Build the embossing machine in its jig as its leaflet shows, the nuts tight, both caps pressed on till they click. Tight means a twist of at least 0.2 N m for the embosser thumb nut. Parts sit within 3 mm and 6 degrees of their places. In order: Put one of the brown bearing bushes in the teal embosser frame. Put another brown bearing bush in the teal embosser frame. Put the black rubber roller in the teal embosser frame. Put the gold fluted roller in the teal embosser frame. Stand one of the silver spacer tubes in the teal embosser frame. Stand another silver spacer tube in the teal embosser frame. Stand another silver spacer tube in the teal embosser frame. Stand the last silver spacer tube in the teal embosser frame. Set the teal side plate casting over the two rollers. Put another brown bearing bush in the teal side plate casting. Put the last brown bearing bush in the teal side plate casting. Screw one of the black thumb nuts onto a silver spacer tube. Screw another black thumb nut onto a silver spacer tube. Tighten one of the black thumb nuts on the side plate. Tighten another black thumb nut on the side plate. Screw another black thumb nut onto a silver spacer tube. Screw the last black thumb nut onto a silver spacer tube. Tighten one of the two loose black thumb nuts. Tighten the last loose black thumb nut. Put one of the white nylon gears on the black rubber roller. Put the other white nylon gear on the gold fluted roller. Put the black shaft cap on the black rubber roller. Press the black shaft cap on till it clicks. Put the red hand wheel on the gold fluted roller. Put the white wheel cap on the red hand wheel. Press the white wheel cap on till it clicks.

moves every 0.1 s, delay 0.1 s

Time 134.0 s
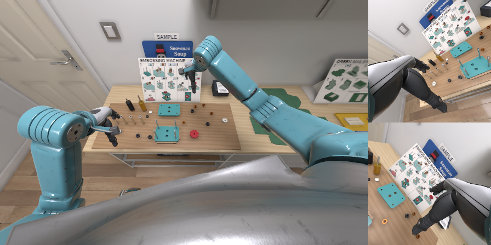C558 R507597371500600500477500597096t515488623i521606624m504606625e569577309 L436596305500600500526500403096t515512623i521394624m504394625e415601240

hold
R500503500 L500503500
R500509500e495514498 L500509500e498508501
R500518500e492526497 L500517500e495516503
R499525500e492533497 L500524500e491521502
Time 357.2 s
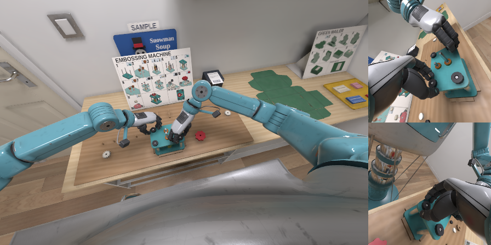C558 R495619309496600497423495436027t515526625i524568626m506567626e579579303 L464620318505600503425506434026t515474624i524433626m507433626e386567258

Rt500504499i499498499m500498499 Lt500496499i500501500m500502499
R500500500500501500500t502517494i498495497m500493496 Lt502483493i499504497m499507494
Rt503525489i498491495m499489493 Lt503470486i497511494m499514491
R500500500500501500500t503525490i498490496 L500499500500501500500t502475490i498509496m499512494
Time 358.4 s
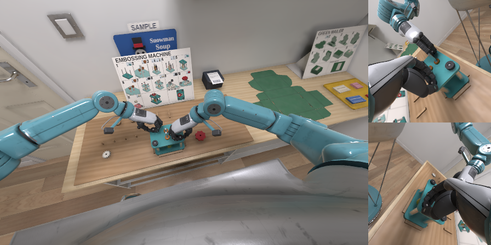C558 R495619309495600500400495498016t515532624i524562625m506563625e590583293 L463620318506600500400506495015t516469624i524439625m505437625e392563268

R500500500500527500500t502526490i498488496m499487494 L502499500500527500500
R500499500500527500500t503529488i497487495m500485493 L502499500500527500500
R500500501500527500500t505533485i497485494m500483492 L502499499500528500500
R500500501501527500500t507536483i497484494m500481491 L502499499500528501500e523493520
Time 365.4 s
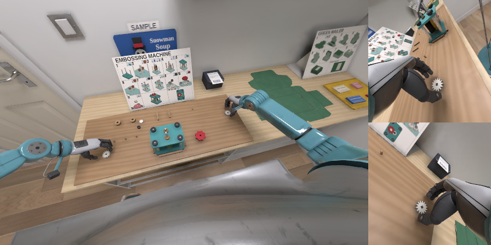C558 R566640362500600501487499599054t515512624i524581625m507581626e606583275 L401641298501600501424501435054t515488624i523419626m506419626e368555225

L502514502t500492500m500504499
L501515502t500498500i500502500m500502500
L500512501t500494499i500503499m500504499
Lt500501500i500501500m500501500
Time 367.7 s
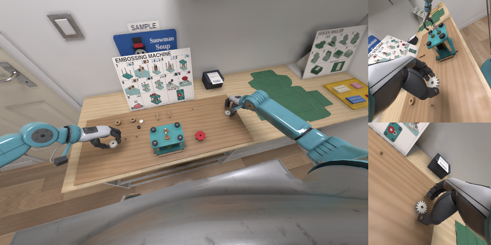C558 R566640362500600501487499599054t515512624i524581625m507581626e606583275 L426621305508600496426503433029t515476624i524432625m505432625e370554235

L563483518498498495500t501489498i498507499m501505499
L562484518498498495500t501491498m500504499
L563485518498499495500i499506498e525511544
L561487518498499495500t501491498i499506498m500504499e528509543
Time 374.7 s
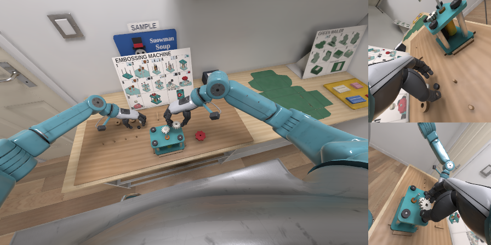C558 R487603314485598487401486508030t515525624i524569626m506569625e581582300 L434641336501600499407500463049t515486624i524421626m506421625e394568267

R485509491500499501500t501513497i498493498m500494498
R495509496t501511497
Ri498494499
Rt501511498
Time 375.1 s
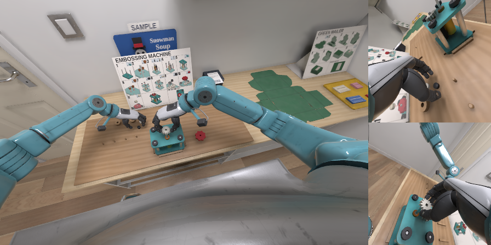C558 R481605311484598487401485507030t515524624i524569625m506569625e578584299 L434641336500600500407500463049t515486624i524421626m506421625e394568266

Rt501513497i499493498m501494498
Rt501514497i499492498m501493498
hold
hold
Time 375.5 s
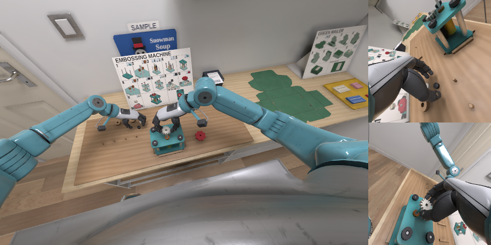C558 R481605311484598487401485507030t515524624i524569625m506569625e579584299 L434641336500600500407500463049t515486624i524421626m506421625e394568266

R500501500499499501500m500494498 L500501500t500494500i500506500m500506500
R501503500499498501500 L500503501t500489500i500511500m500511500
R502505500500498501500 L500504502t501491499i500504499m500504499
R501505500 L499504502t500499500i500502500m500501500
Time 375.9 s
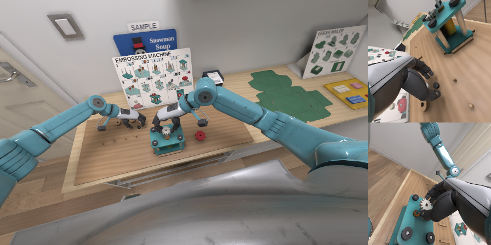C558 R481606311483598486401484505030t515524624i524569625m506569625e579584299 L434642336500600500407500463035t515479624i524428626m506429625e395568267

R500504499 L499504502t500498500i500503500m500503500
R498502498 L500505502t500493499i500505499m500505499
R497501497 L500505501t502477494i499512497m500512496
R496501497 L500505500t500499500i500501500m500501500
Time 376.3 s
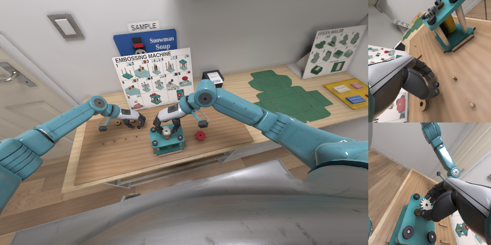C558 R481607310483598486401483505030t515524624i524569625m506569625e579585298 L434643337500600500407500463026t515473624i524432625m506432624e396569268

R496501497 L499505500t500495499i500503500m500503500
R497501498501500499500 L499505500t499511503i501495502m500496503
R498501498503500497500 L500505500i500497501m500497501
R499501498506500493500 L500505500m500497501
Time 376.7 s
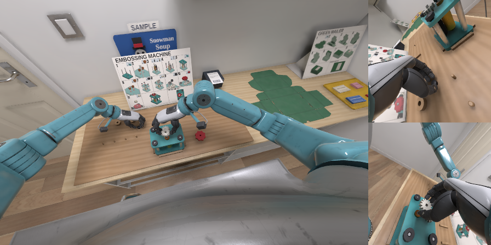C558 R480608309484598487401485505030t515524624i524568625m506569625e577585299 L433645337500600500407500463020t515470623i524434625m506434625e397570268

R499501499508500491500 L500504500
R499502499509500490500
R499502500507500492500
R500501500t501513497
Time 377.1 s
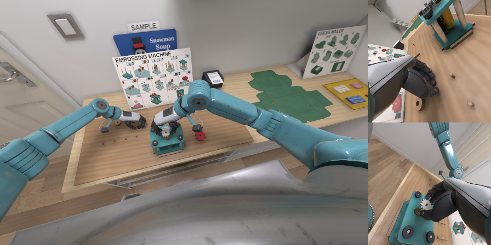C558 R480609309496600498400497503030t515524624i524568625m506569625e573583302 L434647337500600500407500463027t515474624i524432626m506432625e398571268

hold
hold
R500501500500498500500
R500504500500497500500
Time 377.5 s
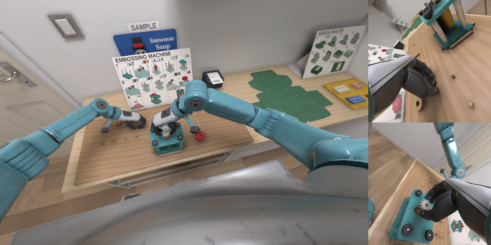C558 R480609309498600499400498503030t515524624i524568625m506569625e573583302 L434647337500600500407500463027t515474624i524432626m506432625e398571268

R500505500501496500500
R501506500500495500500
R501506500500495500500
R500506500500495500500
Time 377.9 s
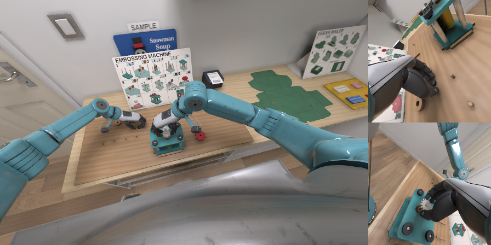C558 R481611310498600500400498496030t515524624i524568625m506569625e573583302 L434647337500600500407500463027t515474624i524432626m506432625e398571268

R500506500500495500500
R500505500500495500500
R500505500500495500500
R500506500500495500500
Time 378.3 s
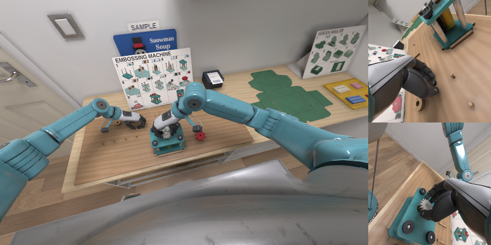C558 R480613309498600500401498489030t515524624i524568625m506569625e573583302 L434647337500600500407500463027t515474624i524432626m506432625e398571268

R500506500500496500500
R500506499500497500500
R500504500500495500500
R500502500500491500500
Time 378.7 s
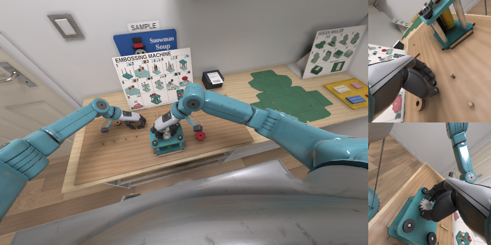C558 R480615309498600500402498483030t515524624i524568625m506569625e573583302 L434647337500600500407500463027t515474624i524432626m506432625e398571268

R500501500500489500500
R500501500500490500500
R500501500500490500500
R500501501500490500500
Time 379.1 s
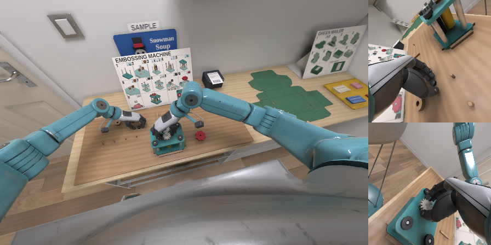C558 R480616309498600500405498468030t515524624i524568625m506569625e571581304 L434647337500600500407500463027t515474624i524432626m506432625e398571268

R500502501
R500503501500502500500
R500504500500508500500
R500504500500512500500
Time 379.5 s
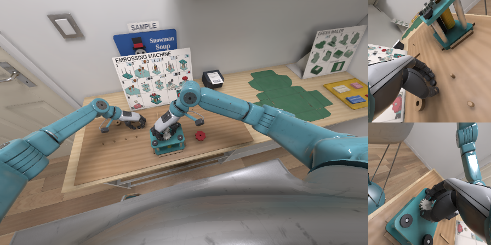C558 R480617310498600499405498468030t515524624i524568625m506569625e571582304 L434647337500600500407500463027t515474624i524432626m506432625e398571268

R500504501500510500500
hold
hold
hold
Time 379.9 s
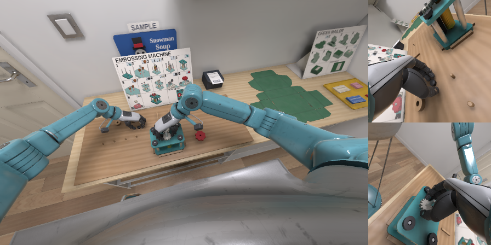C558 R480618310498600500403498477030t515524624i524568625m506569625e572583302 L434647337500600500407500463027t515474624i524432626m506432625e398571268

Rt500508498i498496499m501497499 Lt500495500i500505500m500505500
Rt500501500i500499500m500499500 L500501500
R500499500500501500500t500499500i500501500m500501500 Lt500495500i500506500m500505500
Rt500499500i500501500m500501500 L500502500t500496500i500505500m500505500
Rt500498500i500502500m500502500 Lt500496500
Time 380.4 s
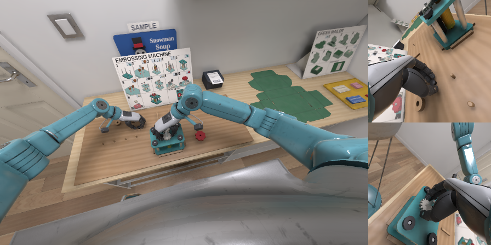C558 R480617310498600500403498477033t515522624i525570625m506570625e572583302 L434647337500600500407500463017t515470624i524437626m506437625e398571268

Rt500498500i500503500m500503500 Lt501487496i499507497m500506497
Rt500493500i500508500m500508500 L499503499t502475490i498513495m499512494
R500498500500499500500t500493500i499508500m500508500 L500500499t502475490
R500496500t500495500i499505500m501505500 L502485499499500500500t501484495i499508498m500507498
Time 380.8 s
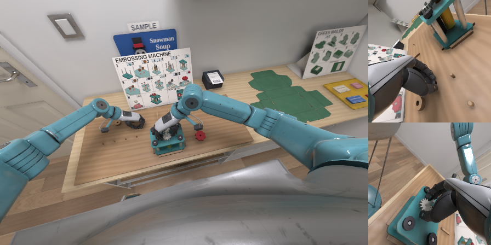C558 R480617310498600500403498477043t515518624i525576625m506576625e572583302 L434647337500600500407500463009t516465623i524441625m506441624e398571268

R501491500 L506467498498500500500t501486496
R502479500500501500500 L517451494497501501500t501489496i498507497m501506497e481474501
R508468502 L529445488495502501500t501490497i498506498m500505498
R527471509500502499500 L541449484493502502500t500493498i499504499m500504498
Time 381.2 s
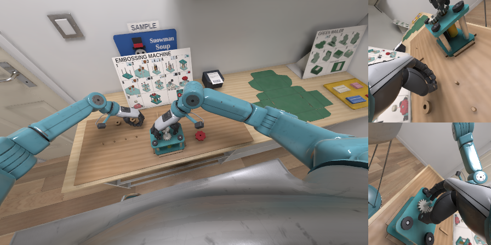C558 R481611310498600500403498477049t515515624i524579625m507579625e573580305 L438632335499600497407498464010t516466624i524441625m506441625e391562268

R546482515500504499500 L549456481492502502500
R557502518500505500500 L556463479492502502500t500493498
R558520518500505500500 L558469478492502502500t500493498i499503499m500503499e516485520
R553535517500506499500 L557477479493502501500t500494498e520488521
